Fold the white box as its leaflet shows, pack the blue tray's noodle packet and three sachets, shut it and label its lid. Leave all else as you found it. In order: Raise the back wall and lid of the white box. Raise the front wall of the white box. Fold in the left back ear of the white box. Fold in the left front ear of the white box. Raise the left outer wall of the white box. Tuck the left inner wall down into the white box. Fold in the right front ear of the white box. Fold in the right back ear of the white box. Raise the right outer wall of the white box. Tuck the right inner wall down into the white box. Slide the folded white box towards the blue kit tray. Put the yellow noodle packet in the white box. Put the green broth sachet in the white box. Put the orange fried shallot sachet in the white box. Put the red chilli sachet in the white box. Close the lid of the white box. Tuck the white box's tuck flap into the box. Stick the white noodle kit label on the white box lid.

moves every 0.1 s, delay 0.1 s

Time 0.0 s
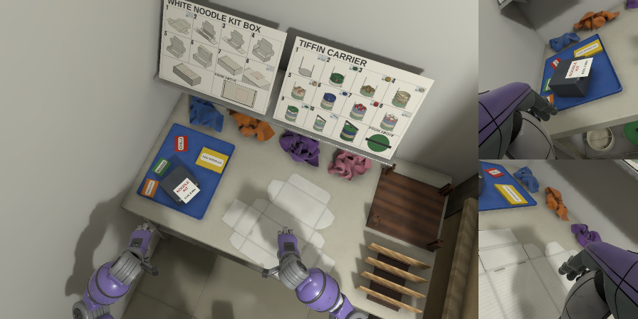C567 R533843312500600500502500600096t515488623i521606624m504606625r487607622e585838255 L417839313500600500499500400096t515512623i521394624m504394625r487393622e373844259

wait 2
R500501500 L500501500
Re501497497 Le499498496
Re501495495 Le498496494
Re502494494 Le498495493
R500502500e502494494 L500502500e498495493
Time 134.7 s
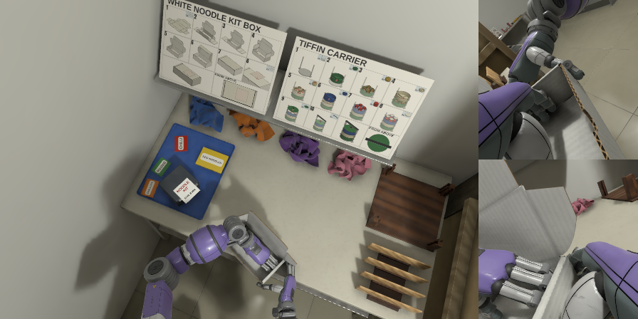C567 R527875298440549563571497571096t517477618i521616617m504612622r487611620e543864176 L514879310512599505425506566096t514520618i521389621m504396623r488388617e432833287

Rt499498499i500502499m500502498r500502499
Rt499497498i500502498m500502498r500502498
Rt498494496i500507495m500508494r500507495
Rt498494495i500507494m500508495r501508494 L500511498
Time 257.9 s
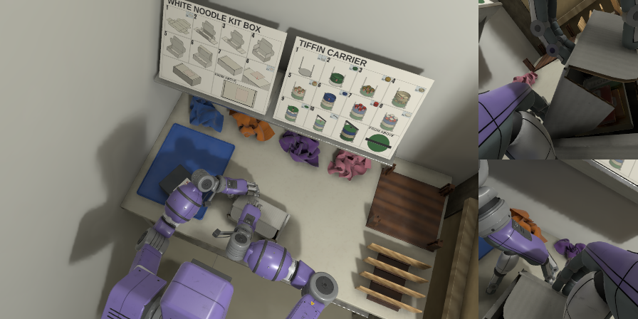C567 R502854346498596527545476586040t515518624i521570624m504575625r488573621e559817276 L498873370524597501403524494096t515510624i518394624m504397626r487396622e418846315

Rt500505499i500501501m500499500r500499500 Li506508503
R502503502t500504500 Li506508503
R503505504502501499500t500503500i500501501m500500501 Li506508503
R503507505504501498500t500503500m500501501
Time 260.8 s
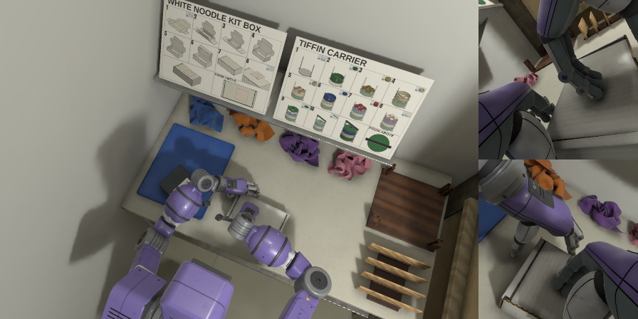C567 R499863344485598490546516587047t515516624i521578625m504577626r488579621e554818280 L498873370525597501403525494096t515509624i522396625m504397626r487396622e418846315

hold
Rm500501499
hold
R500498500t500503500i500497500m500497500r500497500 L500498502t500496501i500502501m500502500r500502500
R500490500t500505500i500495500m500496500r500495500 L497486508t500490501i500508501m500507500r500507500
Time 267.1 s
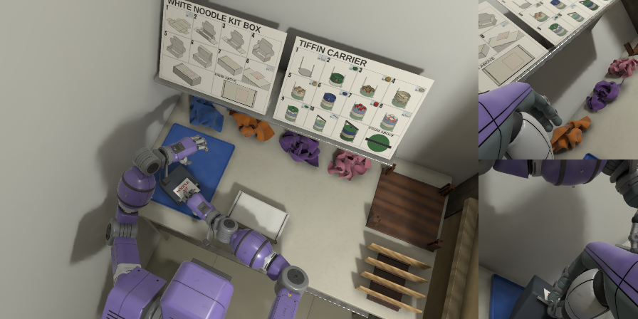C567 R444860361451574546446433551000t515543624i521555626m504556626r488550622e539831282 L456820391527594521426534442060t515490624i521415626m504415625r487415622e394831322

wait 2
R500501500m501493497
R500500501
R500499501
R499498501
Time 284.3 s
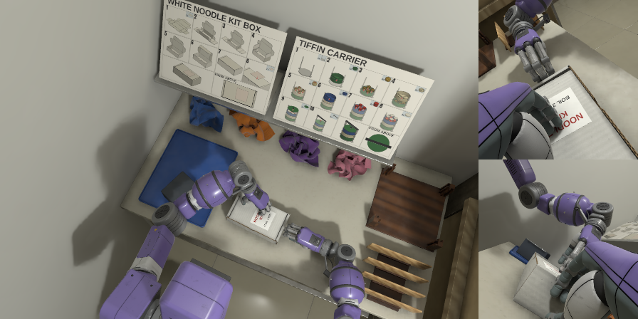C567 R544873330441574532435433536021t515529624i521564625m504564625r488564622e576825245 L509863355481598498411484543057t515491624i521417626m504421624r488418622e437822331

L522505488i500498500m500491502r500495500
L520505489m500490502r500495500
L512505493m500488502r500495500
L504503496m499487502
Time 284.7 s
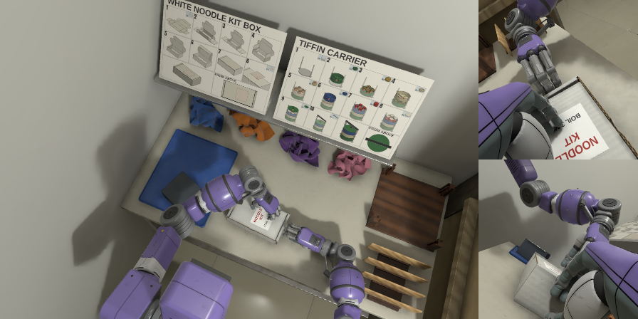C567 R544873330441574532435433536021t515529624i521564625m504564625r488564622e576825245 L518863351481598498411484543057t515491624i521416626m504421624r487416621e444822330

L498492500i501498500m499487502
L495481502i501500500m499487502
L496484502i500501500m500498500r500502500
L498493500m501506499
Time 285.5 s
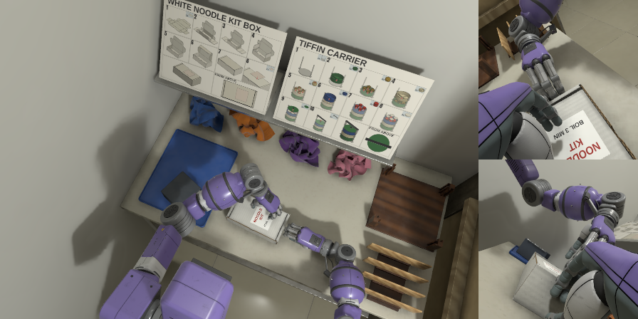C567 R544873330441574532435433536021t515529624i521564625m504564625r488564622e576825245 L517857350480598498412483543061t515491624i521416626m504414625r487414621e444820331

R517474490499501499500t500486500i500515500m500515500r500512500 L489469504500498499500t500514500i500486500m500486500r500486500e489486510
R516467485496509496500t500483500i500517500m500517500r500513500 L473467507498490496500t500517499i500484499m500483500r500483500e468498509
R510465481493517492500t500482500i500518500m500518500r500516500 L457473509495481492500t500518496i500483496m500482497r500485498e447511506
R506463480492520490500t500481500i500518500m500518500r500518500 L449476510494476490500i500488496r500488497
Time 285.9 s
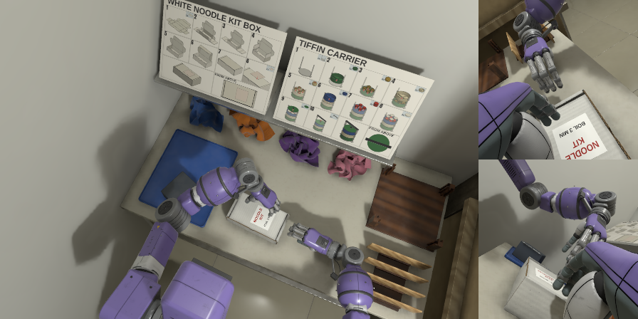C567 R549866328443575533435434538043t515519624i521576625m504576625r488575622e581818236 L514848352481598497410484541083t515502625i521404626m504404626r487403622e437817334

R505463479491521490500t501484500i500518500m500518500r500521500 L447477509495474490500t500507497
R504464478491522491500t501482498i500516498m500518499r500520499 L447479506497474490500
R501467479491521493500t500484496i500514496m500515497r500517497 L449482503499475490500
R497471481492519495500 L453485502499477492500
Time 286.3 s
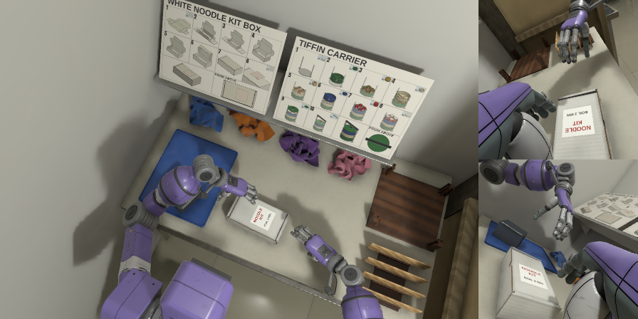C567 R553849318470588536444453568093t515494624i521602625m504602625r488601622e587800215 L490836355502599487400502501096t515517621i521389622m504389623r487389619e408823331

R495475483492517496500r500505498 L457487501499479493500
R496481487494514497500t500498499 L466490500500483494500
R499491493497507498500m500501500 L483495499
L497499500500498500500
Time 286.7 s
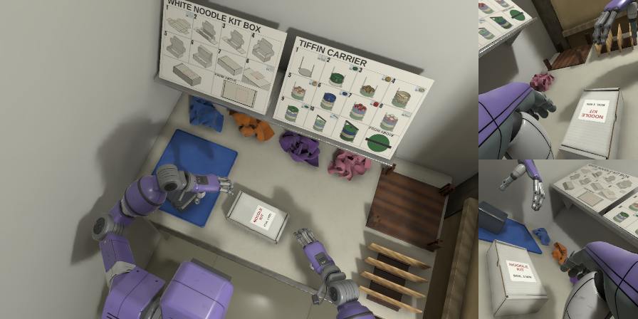C567 R552838310485594532461465585096t515483620i521610621m504611622r488611619e586791203 L472830355517598491406514470096t515517621i521389622m504389623r487389619e385823322

R501501501
R500500501
L499500500
hold
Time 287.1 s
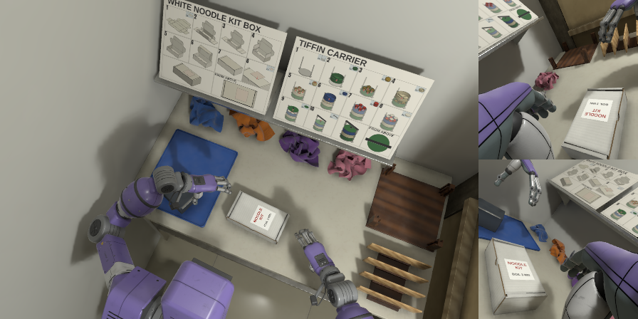C567 R553837310486594532462466586096t515483620i521610621m504612622r488612619e586791203 L471830355518598491406514468096t515517621i521389622m504389623r487389619e384822321

hold
hold
hold
hold
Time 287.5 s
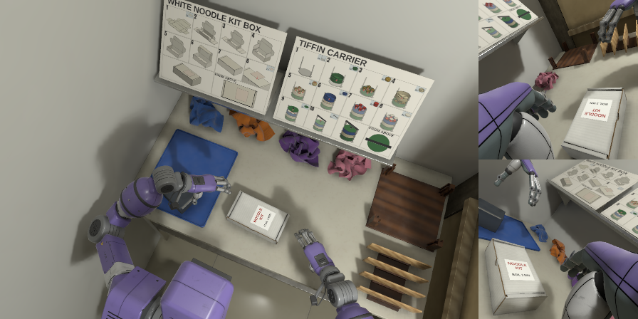C567 R553837310486594532462466586096t515483620i521610621m504612622r488612619e586791203 L471830355518598491406514468096t515517621i521389622m504389623r487389619e384822321

hold
hold
hold
hold
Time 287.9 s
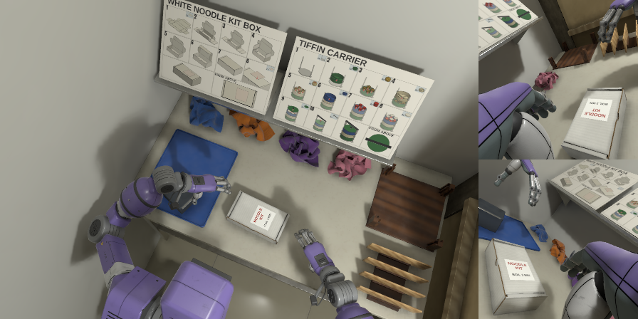C567 R553837310486594532462466586096t515483620i521610621m504612622r488612619e586791203 L471830355518598491406514468096t515517621i521389622m504389623r487389619e384822321

done
